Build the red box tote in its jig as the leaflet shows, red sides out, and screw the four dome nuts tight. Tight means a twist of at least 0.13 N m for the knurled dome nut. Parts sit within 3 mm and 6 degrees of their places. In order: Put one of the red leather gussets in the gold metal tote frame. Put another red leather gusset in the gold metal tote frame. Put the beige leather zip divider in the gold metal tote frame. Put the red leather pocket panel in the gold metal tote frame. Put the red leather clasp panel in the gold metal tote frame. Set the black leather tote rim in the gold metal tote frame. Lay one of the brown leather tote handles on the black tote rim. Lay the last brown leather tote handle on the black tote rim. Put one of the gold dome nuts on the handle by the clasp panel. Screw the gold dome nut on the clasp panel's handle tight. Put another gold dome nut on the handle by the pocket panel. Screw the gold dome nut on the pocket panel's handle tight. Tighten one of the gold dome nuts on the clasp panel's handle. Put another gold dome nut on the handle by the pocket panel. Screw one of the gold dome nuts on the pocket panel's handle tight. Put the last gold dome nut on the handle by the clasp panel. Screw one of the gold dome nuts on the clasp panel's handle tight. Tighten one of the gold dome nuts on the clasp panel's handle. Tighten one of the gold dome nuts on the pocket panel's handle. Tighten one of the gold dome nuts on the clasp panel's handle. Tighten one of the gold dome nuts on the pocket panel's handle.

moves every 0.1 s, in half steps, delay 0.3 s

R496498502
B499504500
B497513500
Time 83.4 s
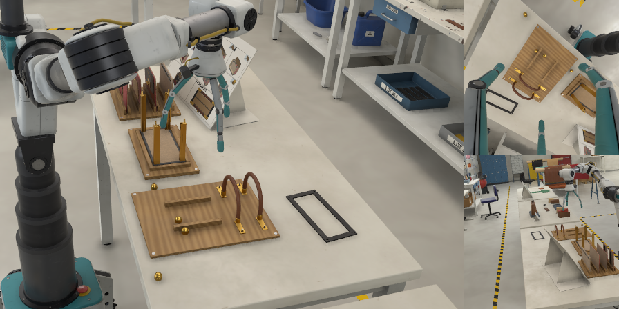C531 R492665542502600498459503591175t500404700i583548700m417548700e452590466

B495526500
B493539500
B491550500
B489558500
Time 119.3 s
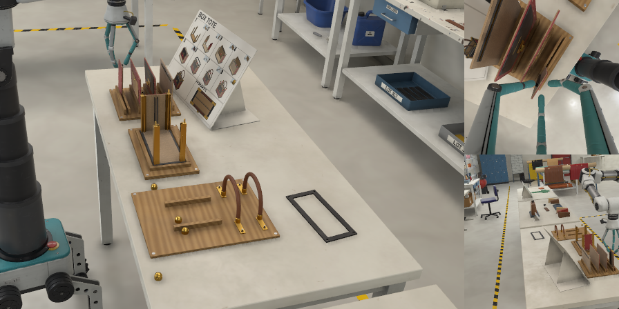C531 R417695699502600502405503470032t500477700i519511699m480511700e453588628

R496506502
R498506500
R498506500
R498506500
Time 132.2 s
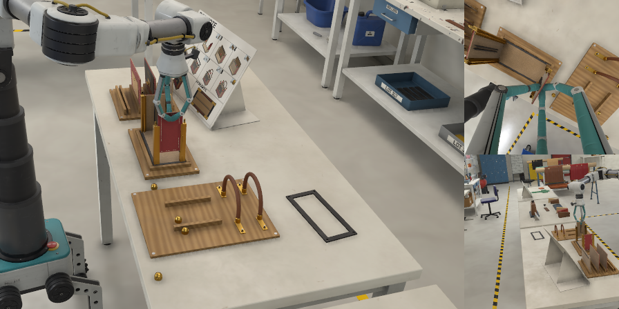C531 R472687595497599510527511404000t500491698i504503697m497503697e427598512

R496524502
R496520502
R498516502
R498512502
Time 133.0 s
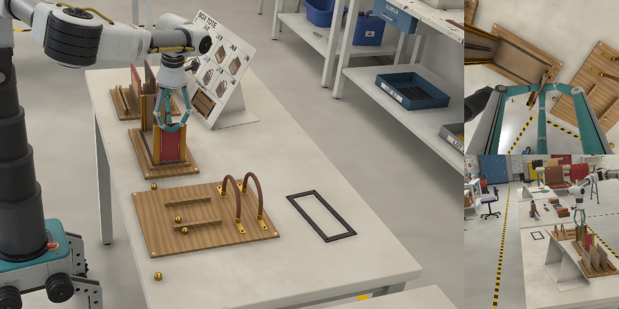C531 R472695596497599510528511404000t500492697i504503697m497503697e428600513

Rt500518493i478487489m521487489
Rt500506498i492496497m507495497
Rt500499500i501500500m499500500
Rt500499500i501501500m499501500
Rt500498500i501501500m499501500
Rt500498500i502501500m498501500
Rt500493500i506503500m493503500
Rt500489501i508504500m491504501
Rt500487502i508504501m491504502
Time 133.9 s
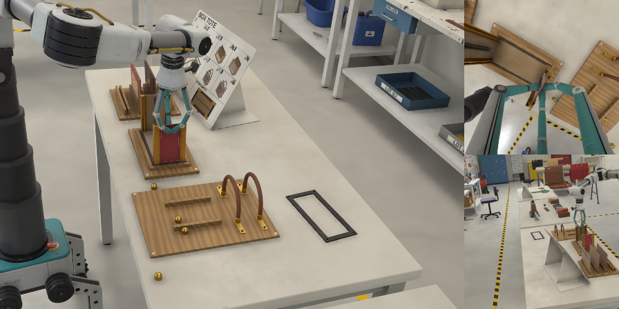C531 R472696595497599510527511404003t500490698i506504698m495504697e428600513

Rt500487503m494503502
Rt500487503
Rt500488503i501501501
Rt500498501
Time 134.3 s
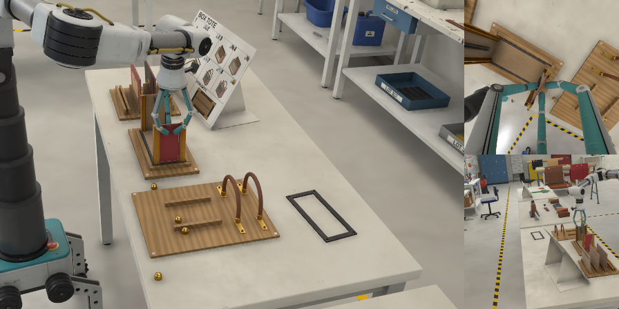C531 R472696595497599510527511404018t500485697i514508698m487508698e428600513

Rt500507499m499500500
Rt500508499
Rt500506499
hold
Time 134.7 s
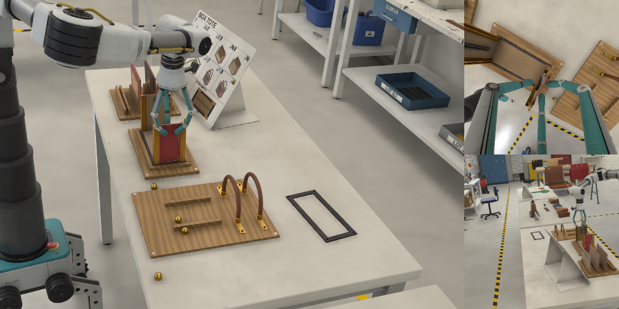C531 R472696596497599510528511404031t500472700i516510699m484509699e428600513

R496496502t500501500
R496490502
R498482502
R498472500
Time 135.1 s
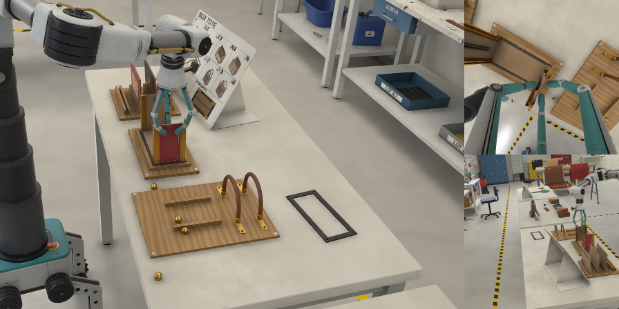C531 R472696595497599510528511404026t500480699i517510700m483509699e428600513

R498462500
R496452502
R495442510
R494436522500506500500
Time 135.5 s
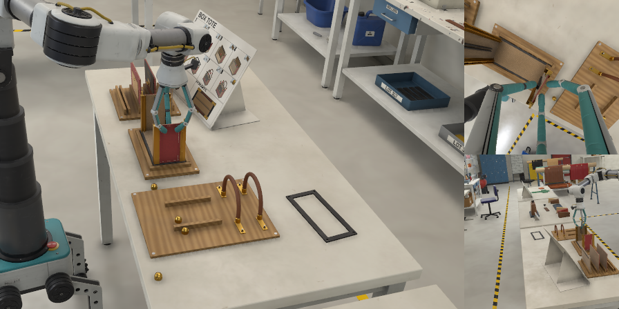C531 R472693595497599510527511404026t500481699i517510700m483509699e428600513

R493442541498512500500
R490458557498522500500
R489474571498528500500t500498500i502501500m498501500
R487486577498532500500
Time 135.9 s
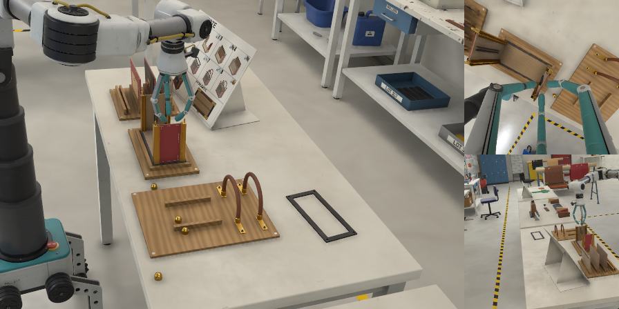C531 R472684597497599511526511404026t500481699i517510700m483510699e427598513

R485494577498532500500
R485496577498532498500
R485498579498532498500
R485498581498534500500
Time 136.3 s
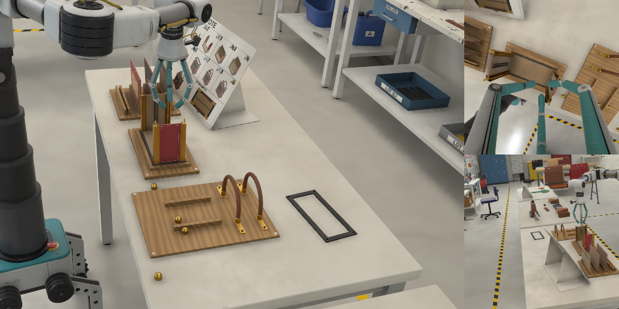C531 R471680607498600510511510401029t500479699i518511700m482510699e434597519

R485498581500534500500
R485498581500534500500
R485498579500532500500
R483498579498532500500
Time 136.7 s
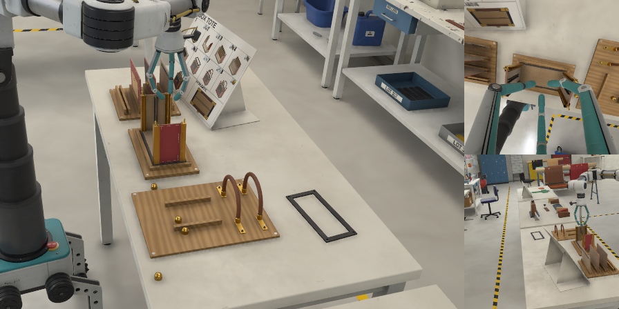C531 R469680619500600508493508401030t500479699i518511700m481511699e442597528

R485498579498532500500
R485496579498532500500
R487496579500532500500
R487496579500534500500
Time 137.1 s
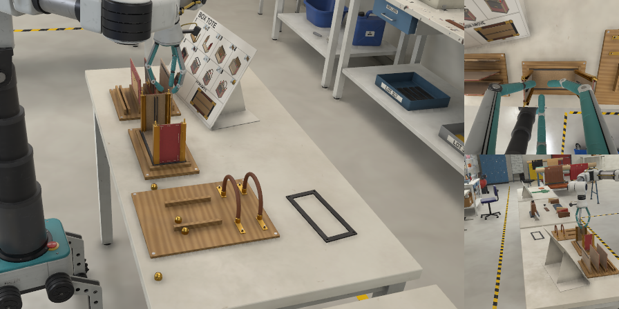C531 R468680632501600507475508404030t500479699i518511700m481511699e450596539

R487498579500534500500
R487498579498534500500
R487500579498532500500
R485498579498532500500
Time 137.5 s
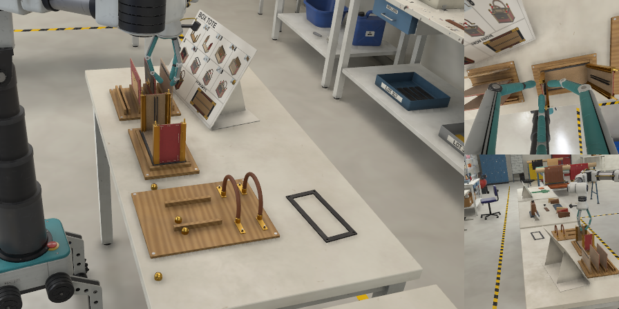C531 R466680644502600506457507410030t500479699i518511700m481511699e456596552

R485498579500532500500
R485498579500532500500
R487500579500532500500
R487500579500532500500
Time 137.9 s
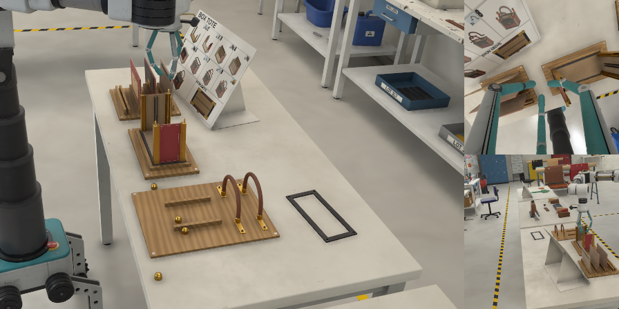C531 R464680656503600505441505419030t500479699i518511700m481511699e460597565

R487498579500534500500
R487498577500534502500
R487498577500534502500
R487498577500532502500
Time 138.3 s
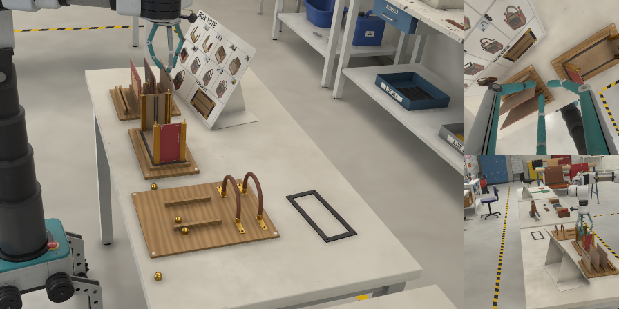C531 R463681668503600504428505431030t500479699i518511700m481511699e462597578

R487498579500532500500
R487498579500532500500
R487500581500532500500
R487504579500532500500
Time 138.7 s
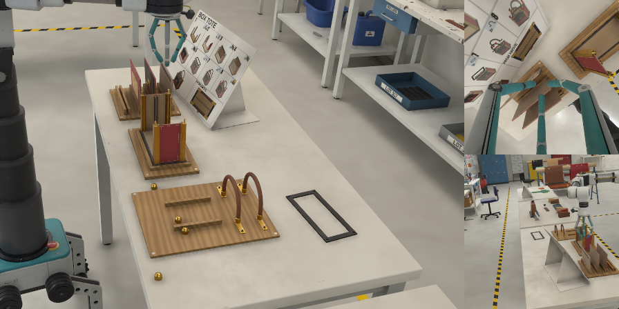C531 R461681680502600503416504446030t500479699i518511700m481511699e462598591

R487514575500530500500
R488530565500524500500
R489544549500516500500
R492552529
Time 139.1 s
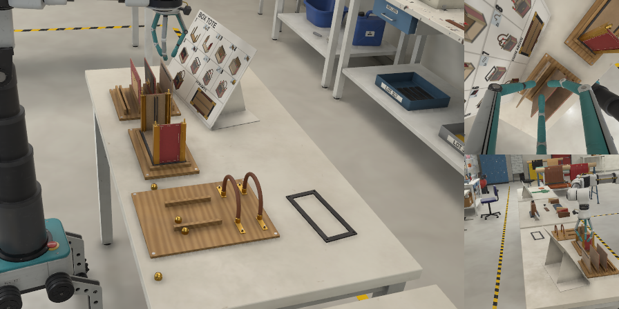C531 R459681692502600502408503462030t500479699i518511700m481511699e461599604

R495552514e494456526
R496548504
R498534502
R498526500
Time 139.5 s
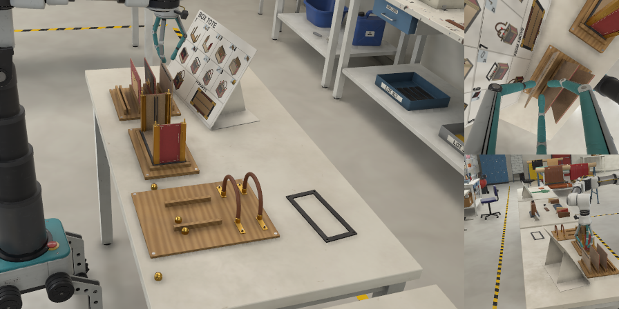C531 R457688699502600501405502470030t500479699i518511700m481511699e459603613

R498516500
hold
hold
hold
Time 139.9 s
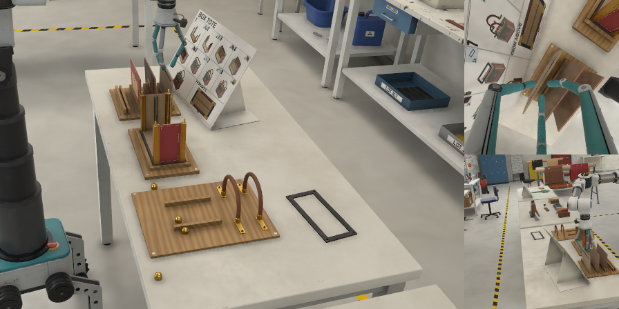C531 R457695700502600501405503470030t500479699i518511700m481511699e458597616

R498502500
R498504502
R498510502
R498512502
R498514500
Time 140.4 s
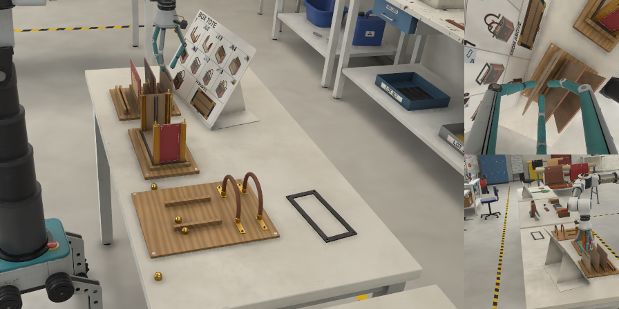C531 R457695700502600501405503470030t500479699i518511700m481511699e458598616

R498512500
R498512500
R496512500
R496512500
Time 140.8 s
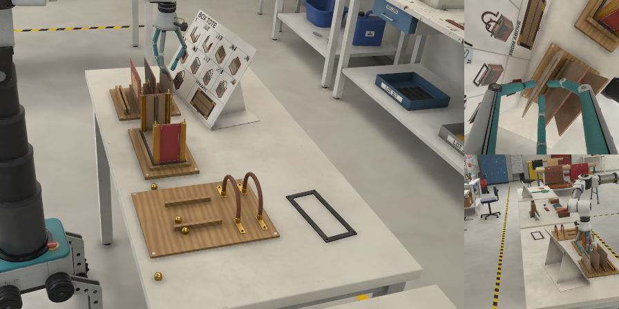C531 R457698700502600501405503470030t500479699i518511700m481511699e458599617

R498510500
hold
R498502502
hold
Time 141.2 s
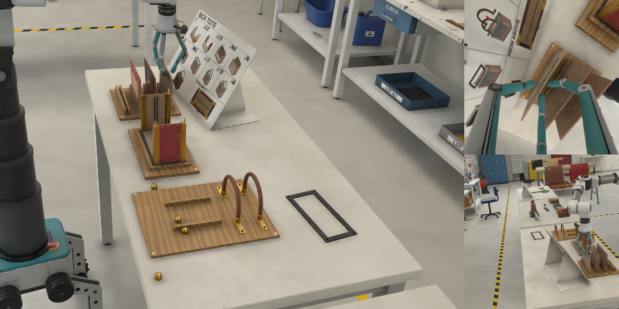C531 R457700700502600501405503470030t500479699i518511700m481511699e458600617

Rt500502500i497498500m502499500
Rt500505500i495497500m504498500
Rm504498500
Rt500505500i495497500m504498500
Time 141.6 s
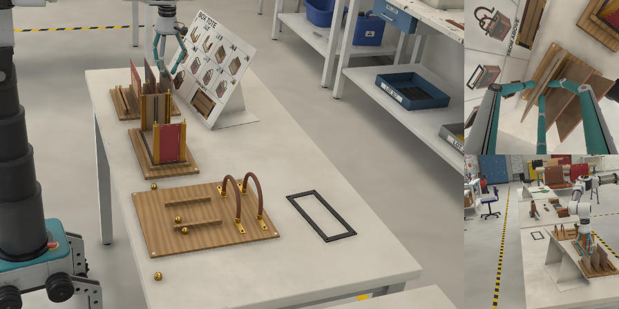C531 R458701700502600501405503470030t500479699i518511700m481511699e458601617

Rt500505500i495497500m504498500
Rt500505500i495497500m504498500
Rt500505500i495497500m504498500
Rt500505500i495497500m504497500
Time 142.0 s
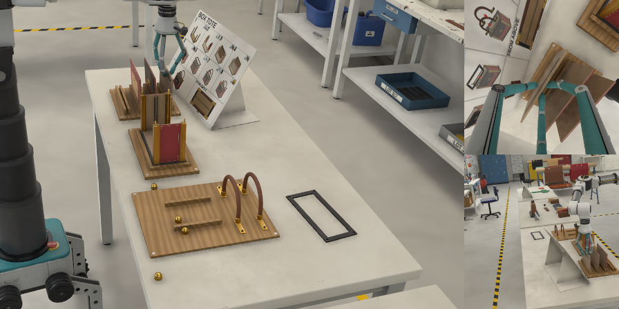C531 R458701700502600501405503470018t500485699i513507700m486508699e458601617

Rt500505500i495497500m504497500
Rt500499500i494497499m504497500
Rt500502499i497498498m501499499
Rt500514495i484490492m515491493
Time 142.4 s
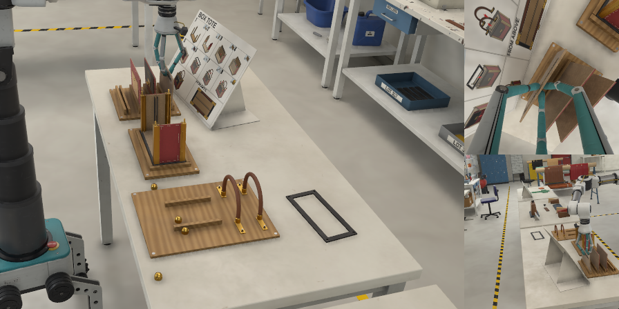C531 R458701700502600501405503470007t500490700i508505700m491505700e458601617

Rt500526489i471482483m529484484
Rt500533484i462476475m538478477
hold
Ri463476476
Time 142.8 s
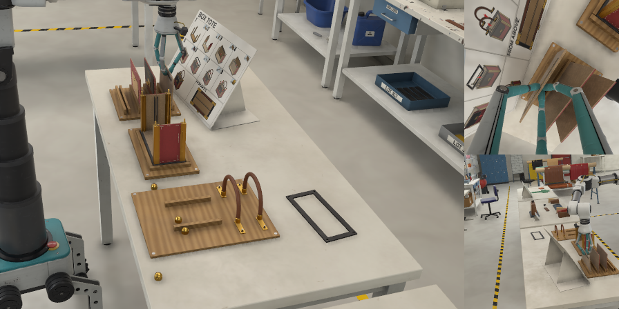C531 R458701700502600501405503470001t500492699i504504699m494504699e458601617

hold
R498494500
R498490500
R498482500
R496474500
R496462500
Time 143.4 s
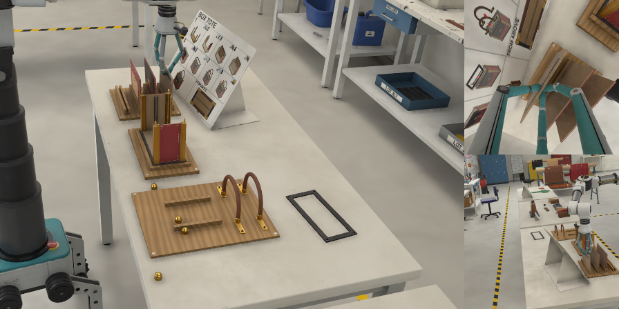C531 R457701700502600501405503470000t500494698i503504699m495504698e458601617

R496452500
R498440500
R498432500
R498426500
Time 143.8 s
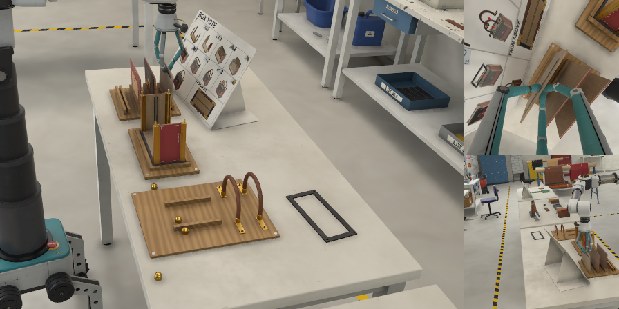C531 R457698700502600501405503470000t500494698i503504699m495504698e458599616

R498424500
R496422500
R496422500
R496422502
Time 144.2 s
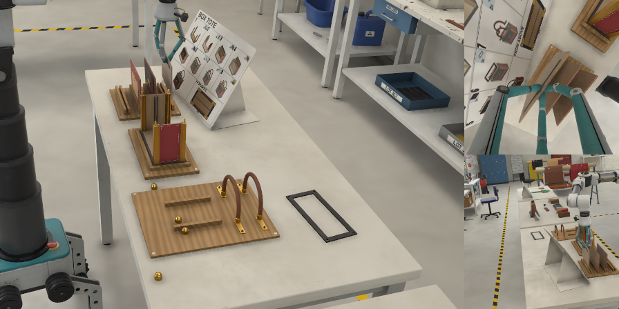C531 R458688700503600502405503470000t500494698i502505699m495504698e458594615

R496422502
R496424498
R497424492
R499430480
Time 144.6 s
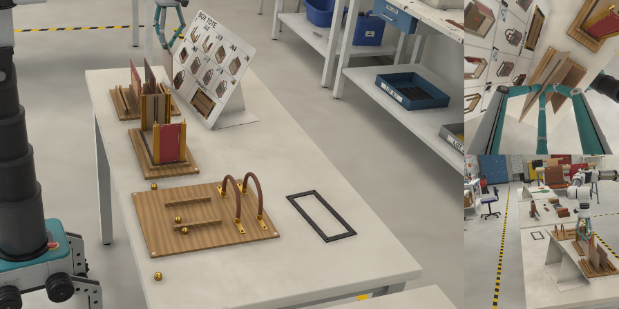C531 R458676700503600502405503470000t500494698i502505699m495504698e458588614

R500438464e503464460
R500454448
R502472436
R501486430
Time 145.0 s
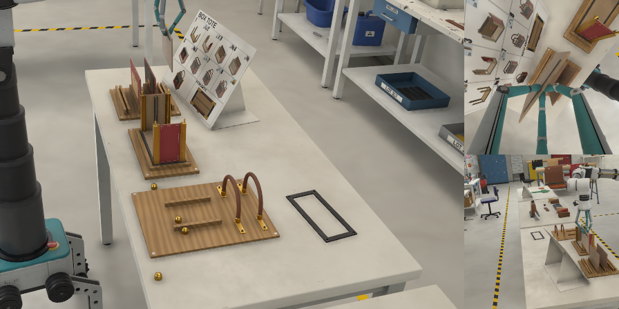C531 R458664699502600502405503470000t500494698i502505699m495504698e458582612

R503494428500500498500
R503496428
R501496428
R501498428
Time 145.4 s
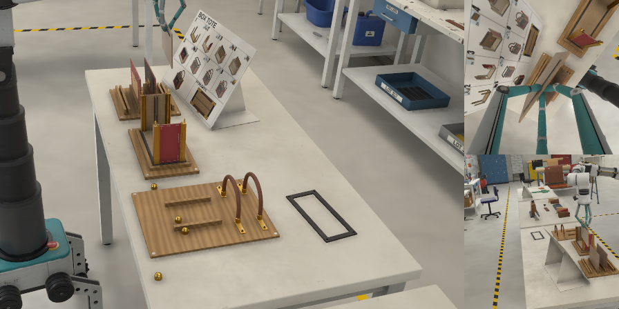C531 R458658689503600502405503470000t500494698i502505699m495504698e459578603

R501498426
R501500426
R501498426
R501498428
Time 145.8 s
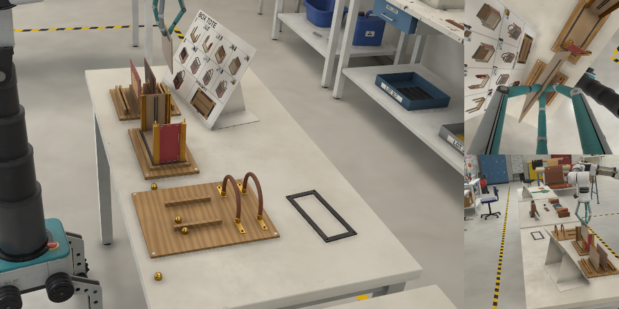C531 R459658677504600502405504470000t500494698i502505699m495504698e460577591

R501498428
R501498428500500498500
R501498426e485500421
R501498426
